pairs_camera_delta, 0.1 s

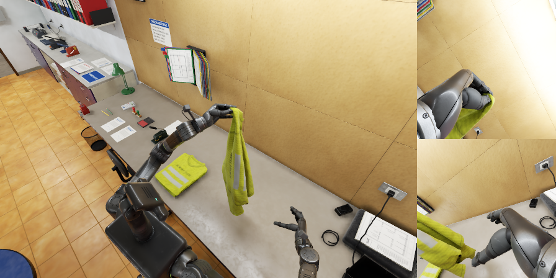R 361 365 1021, -53 -20 82, 80 -44 41, 96, tips 16 -12 123, 21 106 124, 4 106 125, -13 107 121, -27 103 103. L 107 -128 925, 96 -7 -26, -14 68 -72, 0, tips 12 -42 124, 21 -50 125, 3 -50 126, -12 -47 122, -27 -49 109. Base. Camera 1359, -6 -73 -68

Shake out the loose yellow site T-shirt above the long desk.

R: position x=+0 y=+0 z=+0 thumb thumb_x=+0 thumb_y=+0 thumb_z=+0 index index_x=+0 index_y=+0 index_z=+0 middle middle_x=+0 middle_y=+0 middle_z=+0 little little_x=+0 little_y=+2 little_z=-1 | L: position x=-1 y=-24 z=-23 rotation rx=+0.0 ry=+0.1 rz=+0.3 thumb thumb_x=+9 thumb_y=-40 thumb_z=-23 index index_x=-3 index_y=+24 index_z=-12 middle middle_x=+2 middle_y=+13 middle_z=-7 ring ring_x=+0 ring_y=+0 ring_z=+0 | base forward=+0 left=+0 turn_left=+0.0
